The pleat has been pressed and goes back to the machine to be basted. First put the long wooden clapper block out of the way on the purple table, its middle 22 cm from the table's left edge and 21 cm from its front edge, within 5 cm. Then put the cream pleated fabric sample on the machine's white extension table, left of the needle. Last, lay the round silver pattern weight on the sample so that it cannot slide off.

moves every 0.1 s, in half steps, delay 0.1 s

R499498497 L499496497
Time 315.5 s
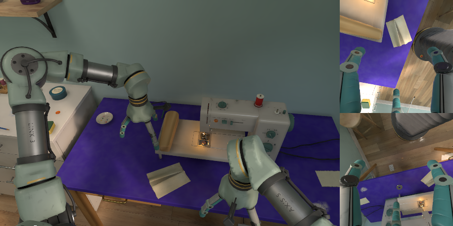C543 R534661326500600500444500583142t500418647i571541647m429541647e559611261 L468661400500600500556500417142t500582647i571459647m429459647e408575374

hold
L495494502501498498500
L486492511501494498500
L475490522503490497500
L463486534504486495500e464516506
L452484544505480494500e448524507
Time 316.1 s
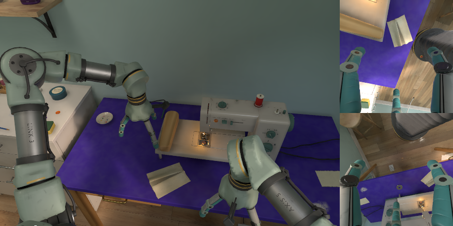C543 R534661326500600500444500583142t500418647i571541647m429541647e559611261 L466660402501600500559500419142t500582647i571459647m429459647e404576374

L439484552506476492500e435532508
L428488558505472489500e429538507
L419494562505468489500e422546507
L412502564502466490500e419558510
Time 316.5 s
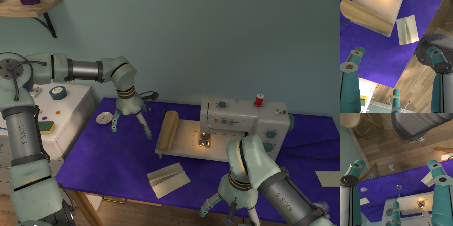C543 R534661326500600500444500583142t500418647i571541647m429541647e559611261 L456658411506600504569498428142t500582647i571459647m429459647e392582375

R500498496 L406512563500464489500e420570512
L405526560498462490500e422582513
L407540557496462489500e425594515
L413556551492462490500e435606519
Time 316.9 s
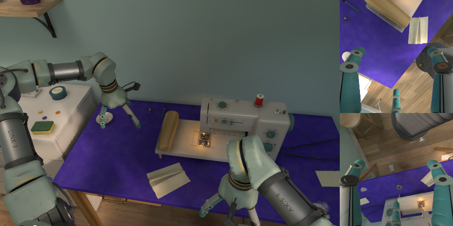C543 R534661326500600500444500583142t500418647i571541647m429541647e559612261 L442661422512599505582493443142t500582647i571459647m429459647e378594376

L428570544489464491500e445616524
L443584538486466492500e463622529
L463594529485468493500e477626531
L485602524484472497500e497632536
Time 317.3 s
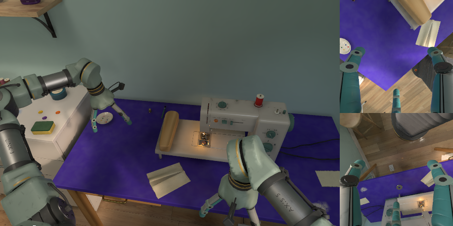C543 R534661326500600500444500583142t500418647i571541647m429541647e559611260 L430673430517598501591485462142t500582647i571459647m429459647e370613380

L507602519483476499500e517630540
L531600514484480502500e537624545
L552592510486484502500
L570582505487488505500e569606546
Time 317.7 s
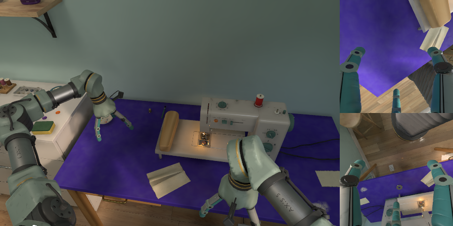C543 R534661326500600500444500583142t500418647i571541647m429541647e559612260 L431689434519598494595480476142t500582647i571459647m429459647e373632386

L586568504489492506500e586592547
L598554500492496507500e597574543
L607536502496498509500e605556540
L609518501500500511500e609542536
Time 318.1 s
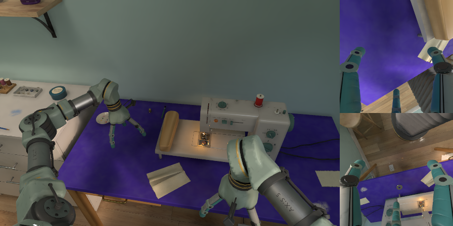C543 R534661326500600500444500583142t500418647i571541647m429541647e559611260 L445701434516598488597482482142t500582647i571459647m429459647e387645393

L607504500503500512500e611526532
L605490501505502513500e610510528
L598480500508502512500
L591472502510502511500
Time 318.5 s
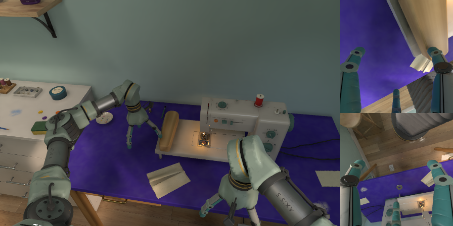C543 R534661326500600500444500583142t500418647i571541647m429541647e559611260 L464702435508599490598490481142t500582647i571459647m429459647e404648397

L581466501513500510500
L570464501513500510500
L559464500511500509500
L548466500510500507500
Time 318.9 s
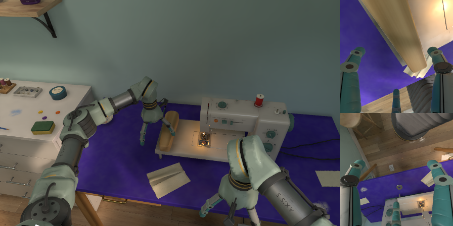C543 R534661326500600500444500583142t500418647i571541647m429541647e559611260 L475698436503600495598496481142t500582647i571459647m429459647e416646399

L538472499508500506500
L524478500
hold
L503492497
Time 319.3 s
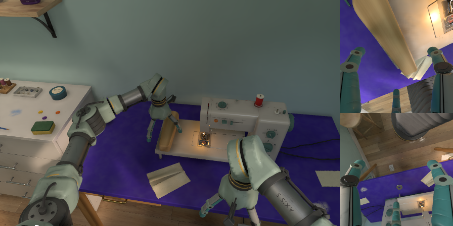C543 R534661326500600500444500583142t500418647i571541647m429541647e559611261 L481694436500600499598500481142t500582647i571459647m429459647e422644399

hold
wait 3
L501494494
hold
hold
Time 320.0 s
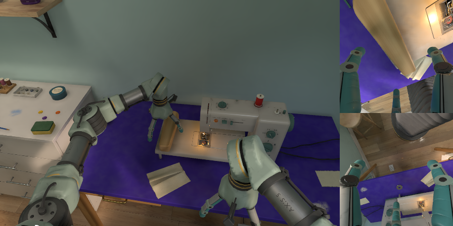C543 R534661326500600500444500583142t500418647i571541647m429541647e559611261 L482694436500600499598500480142t500582647i571459647m429459647e422644399

hold
L502506514t500497500i498501500m502501500
L505518533t500489500i490506500m510506500
L510534551503498499500t500494502i492505503m508505503
L510544555t500499500i499501500m501501500
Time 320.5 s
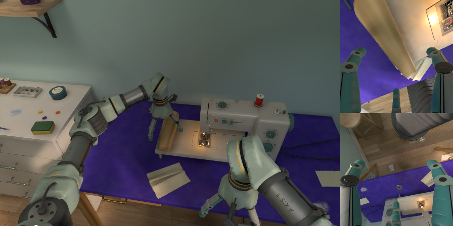C543 R534661326500600500444500583142t500418647i571541647m429541647e559611261 L483696440500600499598500481131t500574647i564463647m436463647e426644399

L509550548t500499499i498501499m502501499
L506552536t500499499i499500499m501500499
L503550523t500497499i498501499m502501499
L501544512t500496501i495503501m505503501
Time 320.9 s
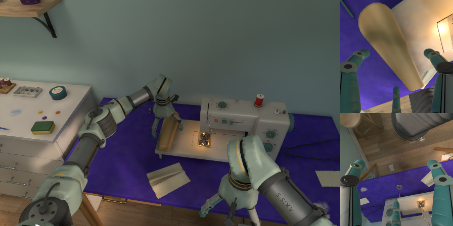C543 R534661326500600500444500583142t500418647i571541647m429541647e559611261 L484704447500600500598500481129t500574647i562464647m438464647e433648398

L500530504t500486502i482511502m518511502
Lt500497501i496502501m504502501
Lt500490501i488507501m512507501
Lt500506498i510494498m490494498
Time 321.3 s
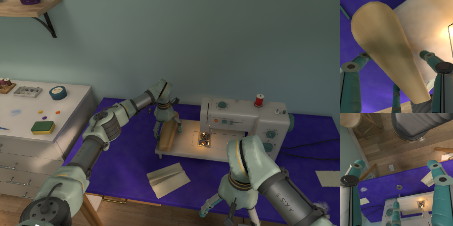C543 R534661326500600500444500583142t500418647i571541647m429541647e559611261 L484709449500600500598500481109t500565648i553470649m447470649e434650398

hold
hold
hold
Lt500501500
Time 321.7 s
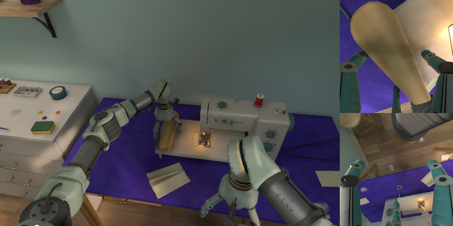C543 R534661326500600500444500583142t500418647i571541647m429541647e559611260 L484709449500600500598500481124t500570646i561465647m439465647e434650398

Lt500487500i495503499m505503499
Lt500485500i490505500m510506500
Lt500489500i490506500m510506500
Lt500496500i489506500m511506500
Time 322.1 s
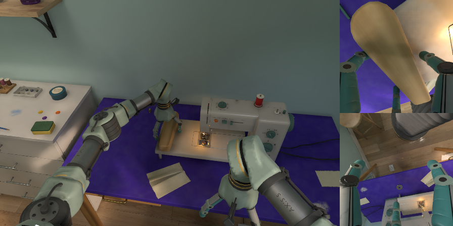C543 R534661326500600500444500583142t500418647i571541647m429541647e559611260 L484709449500600500598500481107t500558647i555468647m445469647e434650398

Li490506500m510506500
Lt500497500i490506500m510506500
Lt500495500i490506500m510506500
Lt500492500i490506500m510506500
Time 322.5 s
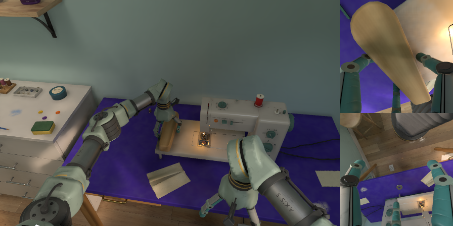C543 R534661326500600500444500583142t500418647i571541647m429541647e559611261 L484709449500600500598500481087t500555647i543475647m457475647e434650398

Lt500492500i495503500m504502500
Lt500503500i496503500m504502500
Lt500500499i499502500m501500500
Lt500492499i491507498m510506498
Lt500481498i480513494m520512494
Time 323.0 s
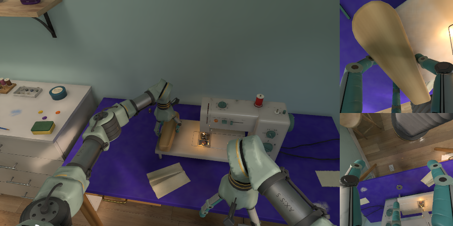C543 R534661326500600500444500583142t500418647i571541647m429541647e559611261 L484709449500600500598500481076t500553646i537477647m464479647e434650398

Lt500474496i472518489m527516489
Lt500474495i478517491m521515491
Lt500469493i485518493m515518492
Lt500471494i494518496m508518495
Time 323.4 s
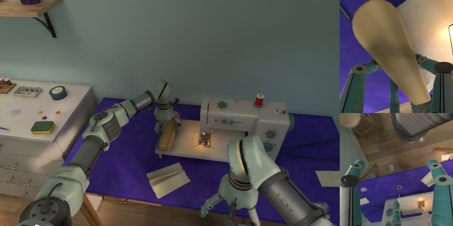C543 R534661326500600500444500583142t500418647i571541647m429541647e559611260 L484709449500600500598500481054t500551646i520480643m481481643e434650398

L495478496i495519496m506520495
L492456494
L467440492i495520495m505521494
L438436487
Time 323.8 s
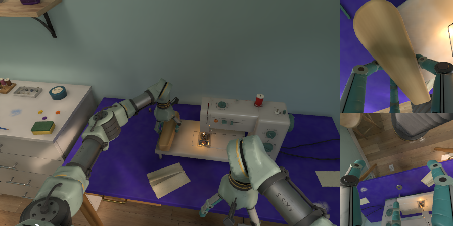C543 R534661326500600500444500583142t500418647i571541647m429541647e559611260 L484707449500600500598500481054t500551646i520481644m481482644e432648398

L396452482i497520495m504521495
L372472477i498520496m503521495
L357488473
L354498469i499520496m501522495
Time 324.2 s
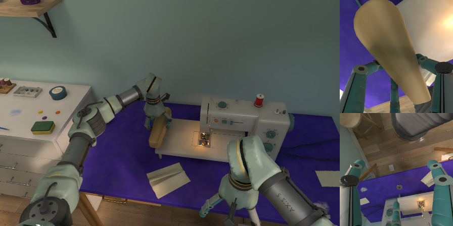C543 R534661326500600500444500583142t500418647i571541647m429541647e559611260 L465700446500600501598500481054t500552647i521482644m481483644e411645399

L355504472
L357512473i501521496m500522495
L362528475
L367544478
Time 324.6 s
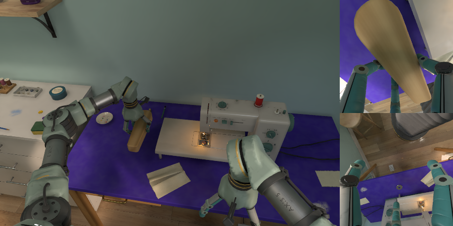C543 R534661326500600500444500583142t500418647i571541647m429541647e559611260 L445702443500600501598500481041t500540645i522491644m479493643e389643394

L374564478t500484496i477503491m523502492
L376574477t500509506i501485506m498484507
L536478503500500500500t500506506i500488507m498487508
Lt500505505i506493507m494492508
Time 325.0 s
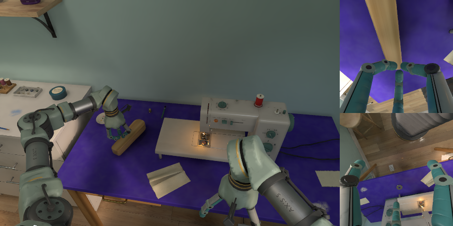C543 R534661326500600500444500583142t500418647i571541647m429541647e559612261 L424712439500600501598500481018t500524644i513494642m488495642e377639388

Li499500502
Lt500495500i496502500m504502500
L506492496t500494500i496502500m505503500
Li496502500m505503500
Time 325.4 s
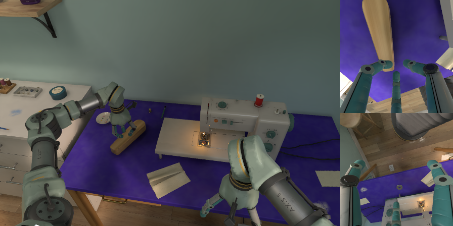C543 R535661326500600500444500583142t500418647i571541647m429541647e559612260 L436705441500600501598500481023t500524647i515492646m486492647e385642392

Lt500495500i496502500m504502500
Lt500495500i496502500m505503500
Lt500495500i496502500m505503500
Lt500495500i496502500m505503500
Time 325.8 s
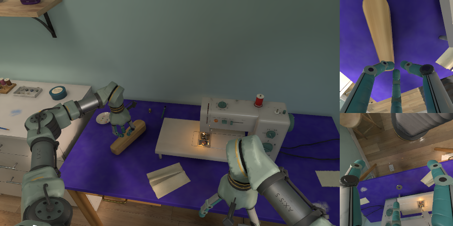C543 R534661326500600500444500583142t500418647i571541647m429541647e559611260 L436705441500600501598500481011t500517647i511494647m491495647e385642392

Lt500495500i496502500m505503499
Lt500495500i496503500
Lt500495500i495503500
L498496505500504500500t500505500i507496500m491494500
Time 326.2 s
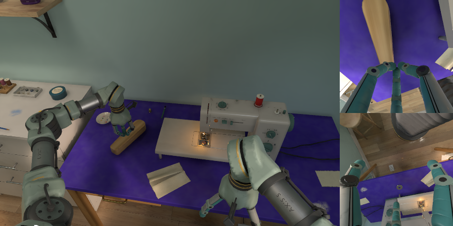C543 R534661326500600500444500583142t500418647i571541647m429541647e559611260 L436705441500600501598500481002t500511647i508496647m494497647e385642392

L498498523500512500500t500513500i514491499m484490500
L496502544500522500500t500521500i517489499m479487500
L494512561500532500500t500523500i524486500m475486500
L491524568500538500500t500525500i526485500m475485500
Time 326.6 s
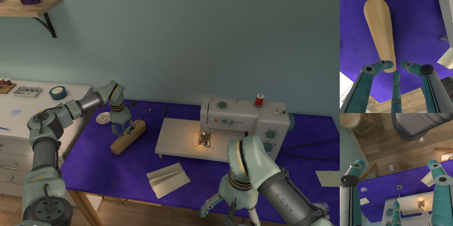C543 R534661326500600500444500583142t500418647i571541647m429541647e559611260 L436705446500600500597500474034t500527647i520488647m478488647e389644393

L491538573500542500500t500528500i527484500m474485500
L491546568502542501500t500529499i526485499m475485499
L495548559502538501500t500522499i521488499m479488499
L498540543502530501500t500514499
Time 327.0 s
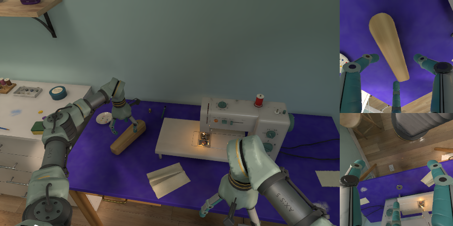C543 R534661326500600500444500583142t500418647i571541647m429541647e559611260 L434712458501600499588499453105t500561647i552470647m448470647e400648397

L500524524t500507500
L499510508
hold
hold
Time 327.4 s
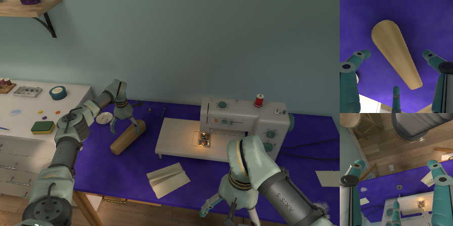C543 R534661326500600500444500583142t500418647i571541647m429541647e559611260 L434716462500600500583500444125t500571647i561465646m439465647e406650398

hold
L498512495
L497530492
L494546489
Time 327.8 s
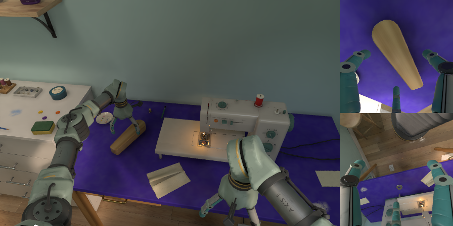C543 R534661326500600500444500583142t500418647i571541647m429541647e559611260 L434717462500600500583500444126t500571647i561465646m439465647e406651397

L492552488500502500500
L490552489
L492546490
L495530491
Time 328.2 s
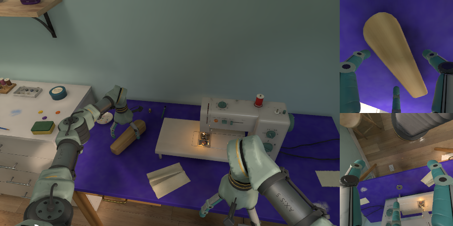C543 R534661326500600500444500583142t500418647i571541647m429541647e559611260 L433726461500600500583500444126t500571647i561465646m439465647e406655397

hold
hold
hold
hold
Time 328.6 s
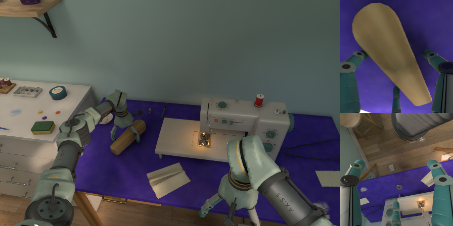C543 R534661326500600500444500583142t500418647i571541647m429541647e559611260 L433729461500600500583500444126t500571647i561465646m439465647e406656396

hold
Lt500494500i496503500m504502500
Lt500486500i489506500m511506500
Li489506500
Li489506500m510506500
Lt500497500i489506500m510506500
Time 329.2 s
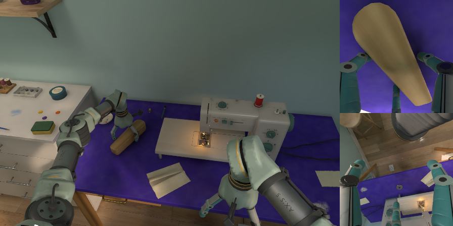C543 R534661326500600500444500583142t500418647i571541647m429541647e559611260 L433729461500600500583500444100t500558647i550471646m449470647e406656396

Lt500497500i489506500m510506500
Lt500495500i489506500m510506500
Lt500492500i491506500m510506500
Lt500491500i496503500m504503500
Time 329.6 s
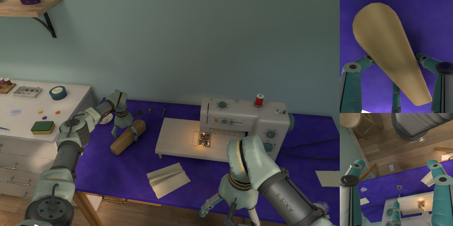C543 R534661326500600500444500583142t500418647i571541647m429541647e559611260 L433729461500600500583500444079t500553647i538477646m461477647e406656396

Lt500503500i496503500m504503500
Lt500497499i496504499m505503499
Lt500487498i485511496m516509496
Lt500477496i475516491m524514491
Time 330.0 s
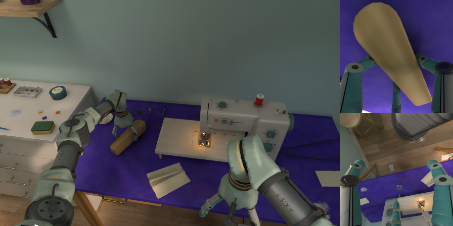C543 R534661326500600500444500583142t500418647i571541647m429541647e559611260 L433729461500600500583500444071t500552646i534478646m468481646e406656396

Lt500475496i475517490m523515491
Lt500470494i480518491m518516492
Lt500469494i490518495m511517495
Lt500471495i495518496m508518495
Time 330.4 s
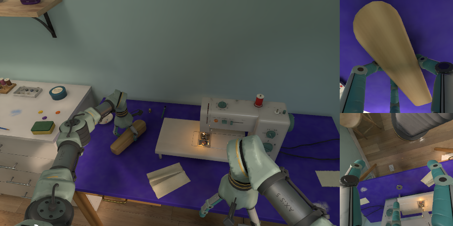C543 R534661326500600500444500583142t500418647i571541647m429541647e559611260 L433729461500600500583500444054t500551646i518480643m480482643e406656396

Lt500472495i497519496m506519495
L500492496
L498472495i497520495m505520494
L493450490500498500500
L483436479500492500500t500470494i497519496m503520495
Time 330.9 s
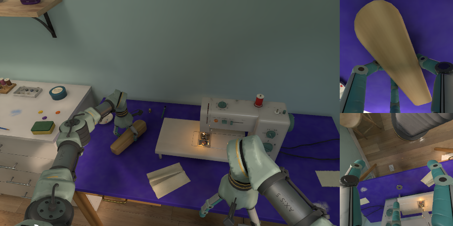C543 R534661326500600500444500583142t500418647i571541647m429541647e559611260 L432727461500600500583500444054t500553647i520482643m481483644e404654397

L473438464500482500500i498519496m502520495
L456454443500472500500
L441470425501462498500i500520496m501521495
L432480412500456500500
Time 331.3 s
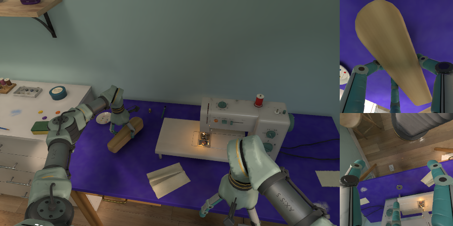C543 R534661326500600500444500583142t500418647i571541647m429541647e559611260 L428720455500600500588500452054t500553646i520482644m480484644e390648394

L432484408500456500500
L442496419498460499500i501520496m500520495
L454514436499468497500
L472534459499480497500
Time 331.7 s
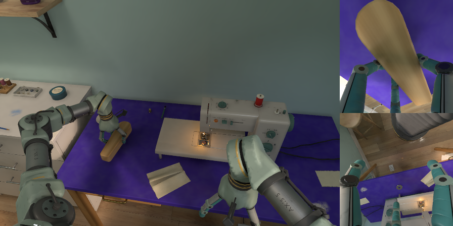C543 R534661326500600500444500583142t500418647i571541647m429541647e559611260 L417719442499600501597501474054t500554646i520483644m480484644e375639387

L486546478
L495536491
hold
hold
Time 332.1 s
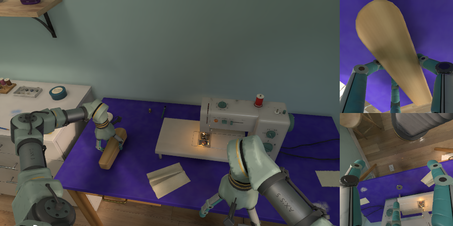C543 R534661326500600500444500583142t500418647i571541647m429541647e559612260 L415726439500600500598500480054t500554646i520483644m480484644e375639387

hold
hold
hold
L499496497
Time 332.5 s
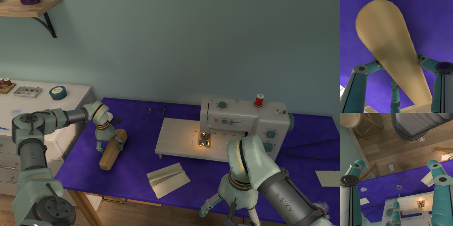C543 R534661326500600500444500583142t500418647i571541647m429541647e559611260 L415726438500600500598500480054t500554646i520483644m480484644e375639387

L499500497500498500500
L499504497
L497506497
L497508497
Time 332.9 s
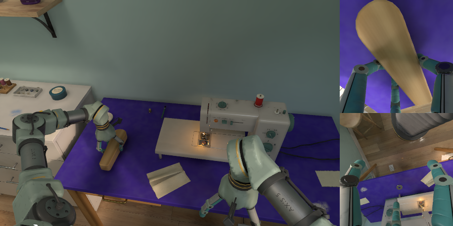C543 R534661326500600500444500583142t500418647i571541647m429541647e559611260 L415728439500600500598500481054t500554646i520483644m480484644e375640387

L497510497
L499510497
L499508497
L499494497
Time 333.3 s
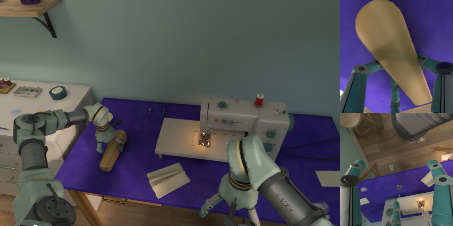C543 R534661326500600500444500583142t500418647i571541647m429541647e559611260 L415729439500600500598500481054t500554646i520483644m480485644e375640387

hold
hold
hold
hold
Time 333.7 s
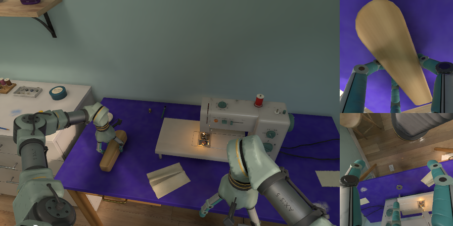C543 R534661326500600500444500583142t500418647i571541647m429541647e559612260 L414729439500600500598500481054t500554646i520484644m480485644e375640387

Li502519497m499519496
L500496496t500479497i500512498m501511498
L499496497t500495500i500503500m500503500
Lt500501500i501500500m499500500
Lt500502500i502499500m498499500
Lt500503500i504499500m496499500
Lt500504500i508497500m492497500
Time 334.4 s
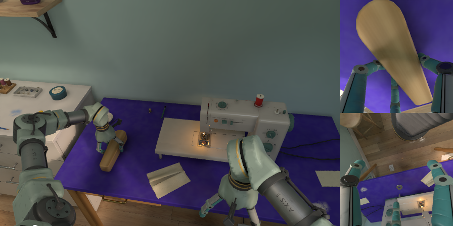C543 R534661326500600500444500583142t500418647i571541647m429541647e559611260 L414729439500600500598500481060t500558646i522482644m479483644e375640387

Lt500513500i527488502m473488502
Lt500513500i531486502m469486502
Lt500510500
Lt500502500i512495500m487494500
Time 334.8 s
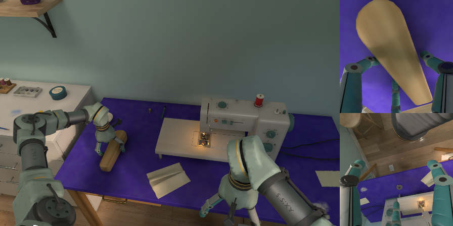C543 R534661326500600500444500583142t500418647i571541647m429541647e559611260 L414729439500600500598500481109t500571646i550469647m450470647e375640387

Lt500497500
Lt500494500
L499492497t500493500i501500500
L501476498
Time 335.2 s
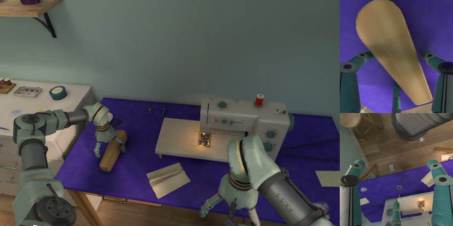C543 R534661326500600500444500583142t500418647i571541647m429541647e559611260 L414729439500600500598500481112t500566646i554468647m446468647e375640387

L501458498
L502436496
L500426496
L502430496
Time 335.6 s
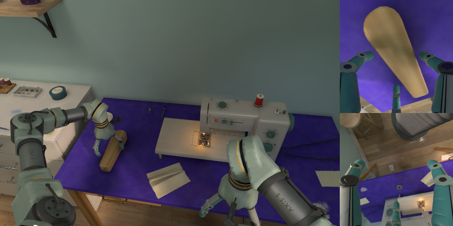C543 R534661326500600500444500583142t500418647i571541647m429541647e559611260 L415721439500600500598500481111t500564646i555468647m446468647e373637386

L502446496
hold
hold
L499494497
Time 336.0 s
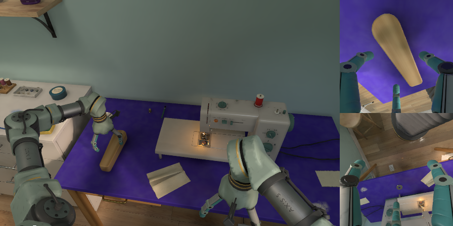C543 R534661326500600500444500583142t500418647i571541647m429541647e559611260 L415715439500600500598500481111t500564646i555468647m445468647e372635385

hold
hold
L524494485500496500500t500495500i495503500m505503500
L550490472500492500500t500489500i490506500m510506500
L584488454500486500500i490506500m510506500
